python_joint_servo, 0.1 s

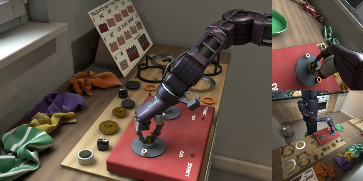R joints 90 1 -101 87 60 -56 58, 493 187 87, 0 0 -100, 76 65 -1, 10, tips 10 22 104, 16 52 105, 5 38 58, -8 35 52, -18 34 47. Torso joints 590. Base. Camera 201 756 586, 44 -76 -49, -87 -50 0
arm.servo_j([1.570, 0.014, -1.762, 1.511, 1.040, -0.971, 1.006])
arm.gripper.move(0.010)
arm.move_thumb(0.010, 0.022, 0.104)
arm.move_index(0.016, 0.052, 0.105)
arm.move_middle(0.005, 0.038, 0.058)
arm.move_ring(-0.008, 0.035, 0.052)
arm.move_little(-0.018, 0.034, 0.047)
torso.move(0.590)
base.move(0.000, 0.000, 0.000)

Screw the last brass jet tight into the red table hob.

arm.gripper.move(0.003)
arm.move_thumb(0.002, 0.028, 0.104)
arm.move_index(0.025, 0.047, 0.106)
arm.move_ring(-0.008, 0.035, 0.051)
